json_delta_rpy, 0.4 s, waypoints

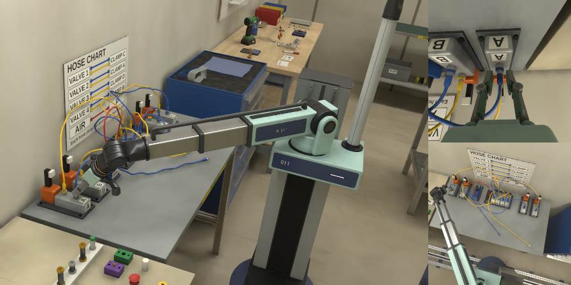R 573 -716 89, 0 -60 -80, 100 1 0, 26. Base. Camera 1712 33 1020, -86 -22 -46, -30 94 12

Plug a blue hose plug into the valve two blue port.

{"arm": {"position": {"x": -28.4, "y": 79.2, "z": 107.4}, "rotation": {"roll": 10.7, "pitch": 0.0, "yaw": 8.6}}, "base": {"forward": -0.2, "left": 0.0, "turn_left": 0.0}}
